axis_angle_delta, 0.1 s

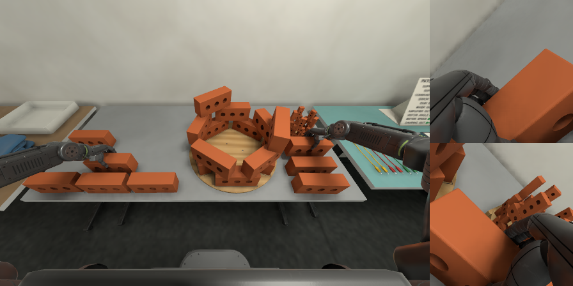R 608 -474 116, -2 -1 -100, 100 5 -2, 54, tips 12 7 104, 18 73 105, 4 73 105, -10 73 102, -23 75 92. L 517 495 98, -4 -2 -100, -100 4 4, 54, tips 12 -7 105, 18 -73 105, 3 -74 105, -11 -73 102, -23 -73 92. Base. Head 0 49. Camera 132 0 660, 66 0 -75, 0 -100 0

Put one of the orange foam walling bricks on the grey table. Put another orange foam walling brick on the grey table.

right position: 0.1 0.2 -3.8; rotation: 0.03 -0.97 -0.22 0.3; gripper: 3.9; thumb: 0.1 4.4 -1.5; index: -0.1 -2.5 -0.3; middle: 0.0 -1.3 -0.2; ring: 0.0 -0.6 -0.1; little: 0.0 -0.1 0.0
left position: 0.0 0.1 -2.1; rotation: 0.57 -0.73 0.38 0.2; gripper: 3.9; thumb: 0.2 -4.4 -1.4; index: -0.1 2.5 -0.4; middle: 0.1 1.3 -0.2; ring: 0.1 0.6 -0.1; little: 0.0 0.2 0.1
base: 0.0 0.0 0.0
